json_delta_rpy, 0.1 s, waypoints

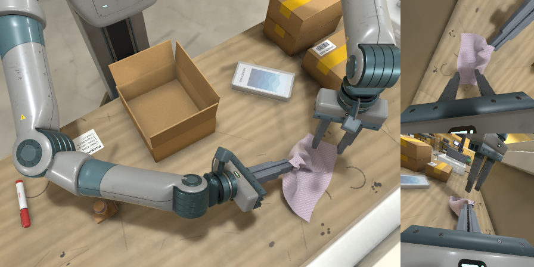R 760 68 125, 17 92 -34, 96 -8 26, 2. L 783 183 143, 9 -1 -100, -78 -62 -6, 47. Camera 885 -258 809, -40 27 -88, 57 82 -1

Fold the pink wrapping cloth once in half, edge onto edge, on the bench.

{"right": {"position": {"x": 0.0, "y": 0.6, "z": -18.7}, "rotation": {"roll": -2.7, "pitch": 15.6, "yaw": -8.8}, "grip": 0.00}, "left": {"position": {"x": 19.8, "y": 17.3, "z": 0.3}, "rotation": {"roll": -0.3, "pitch": -4.6, "yaw": -3.3}, "grip": 0.23}}
